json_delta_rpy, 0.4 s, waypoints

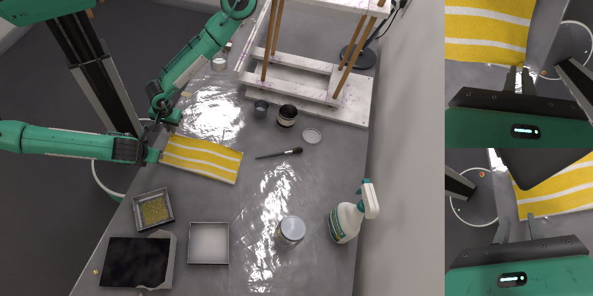R 467 108 61, -31 34 -89, 70 71 3, 35. L 379 199 49, -1 4 -100, -69 -72 -2, 12. Camera 1034 119 948, -47 21 -86, 43 90 -1

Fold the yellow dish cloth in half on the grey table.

{"right": {"position": {"x": 0.3, "y": -0.2, "z": -0.1}, "rotation": {"roll": 0.3, "pitch": -0.4, "yaw": 0.4}}, "left": {"position": {"x": 7.0, "y": -2.2, "z": -22.5}, "rotation": {"roll": 0.0, "pitch": 0.9, "yaw": -0.1}}}
